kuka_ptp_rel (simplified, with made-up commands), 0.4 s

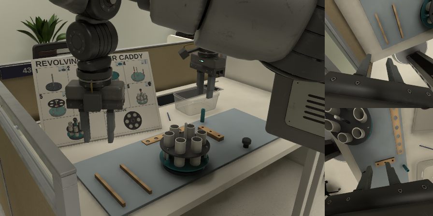R joints 104 21 -115 109 -67 7 97, 489 -158 942, 0 0 -100, 98 -18 0, 34. L joints 108 39 -117 122 -69 4 125, 451 270 956, 0 0 -100, -71 -71 0, 40. Torso joints 752. Base. Camera -41 581 1268, 64 -66 -39, -71 -70 3

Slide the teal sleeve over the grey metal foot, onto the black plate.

R: PTP_REL {A1 0.21, A2 6.28, A3 -3.56, A4 -11.47, A5 0.41, A6 3.86, A7 -17.32}
L: PTP_REL {A1 0.00, A2 -0.02, A3 0.00, A4 -0.08, A5 0.00, A6 0.05, A7 -0.06}
